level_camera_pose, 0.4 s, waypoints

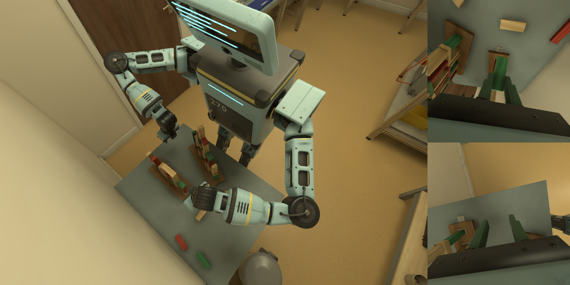R -268 898 546, -19 97 16, 64 0 77, 44. L -112 825 218, -32 90 30, -69 0 -72, 24. Base. Camera 1009, -2 87 50, 100 3 0
R433724387481597516564500577044 L472706304468590530431500428024 B500500500

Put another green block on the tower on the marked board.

R433725387 L463704315448573544435500424015
